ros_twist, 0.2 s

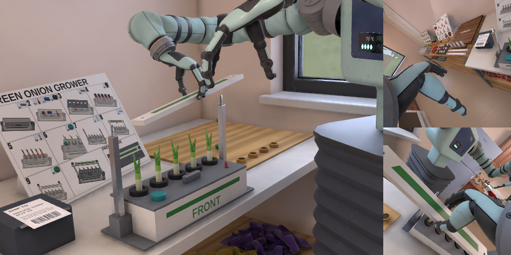R 358 -311 236, -17 5 -98, -42 90 12, 38, tips 13 12 105, 20 63 105, 5 63 105. L 457 114 335, 0 0 -100, -100 0 0, 81, tips 13 10 103, 18 -89 104, 3 -90 105. Base. Camera 753 667 421, -36 -90 -25, -92 38 -5

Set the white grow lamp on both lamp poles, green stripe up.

right_twist: {linear: {x: 0.134, y: 0.169, z: 0.106}, angular: {x: -0.18, y: -0.24, z: -0.14}}
right_gripper: {position: 0.023}
right_thumb: {thumb_x: -0.004, thumb_y: -0.025, thumb_z: 0.011}
right_index: {index_x: 0.001, index_y: 0.011, index_z: 0.004}
right_middle: {middle_x: 0.003, middle_y: 0.010, middle_z: 0.005}
left_twist: {linear: {x: 0.000, y: 0.000, z: 0.000}, angular: {x: 0.00, y: 0.00, z: 0.00}}
left_gripper: {position: 0.081}
left_thumb: {thumb_x: 0.000, thumb_y: 0.000, thumb_z: 0.000}
left_index: {index_x: 0.000, index_y: 0.000, index_z: 0.000}
left_middle: {middle_x: 0.000, middle_y: 0.000, middle_z: 0.000}
cmd_vel: {linear: {x: 0.000, y: 0.000}, angular: {z: 0.00}}
